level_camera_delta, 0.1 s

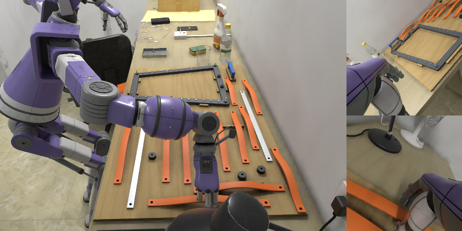R 85 664 471, 0 100 0, -3 0 -100, 35, tips 15 22 124, 24 72 125, 7 72 125, -10 40 66. L -334 494 1424, 0 100 0, -96 0 29, 96, tips 15 12 123, 21 -106 124, 4 -106 125, -13 -107 122. Base. Camera 1479, -2 61 79, 100 3 0

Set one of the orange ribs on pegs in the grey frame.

R500503500500500500499t500500500i500500500m500500500r500500501 L500500500 B500500500
